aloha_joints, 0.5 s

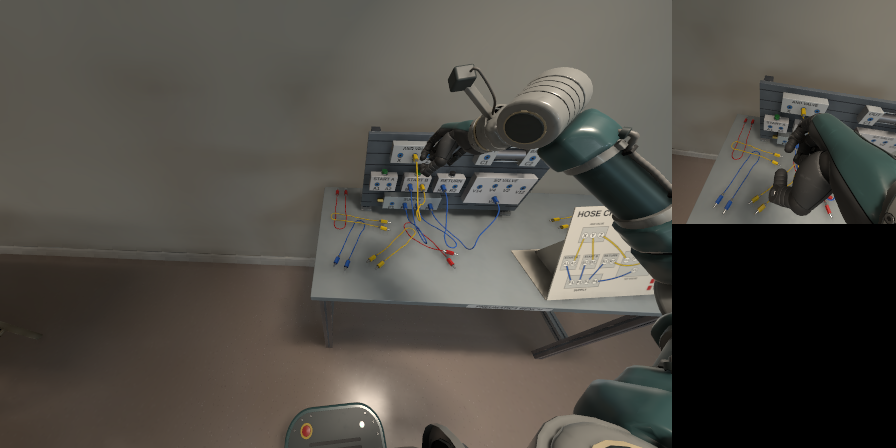R joints 67 70 -43 118 71 -78 72, 536 -230 1171, 16 44 -88, 94 -35 -1, 13, tips 17 27 107, 17 67 108, 7 43 74, -10 40 66, -21 39 60. Torso joints 731. Base. Head -5 48. Camera 131 -11 1451, 67 -6 -74, -9 -100 0
[1.171, 1.216, -0.744, 2.052, 1.242, -1.359, 1.263, 0.13, 0.017, 0.027, 0.107, 0.017, 0.067, 0.108, 0.007, 0.043, 0.074, -0.010, 0.040, 0.066, -0.021, 0.039, 0.060, 0.731, 0.000, 0.000, 0.000, -0.086, 0.836]

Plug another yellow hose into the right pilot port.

[1.170, 1.218, -0.744, 2.051, 1.244, -1.357, 1.261, 0.13, 0.017, 0.026, 0.107, 0.017, 0.067, 0.108, 0.007, 0.043, 0.075, -0.010, 0.040, 0.065, -0.021, 0.039, 0.060, 0.731, 0.001, -0.022, 0.005, -0.088, 0.836]
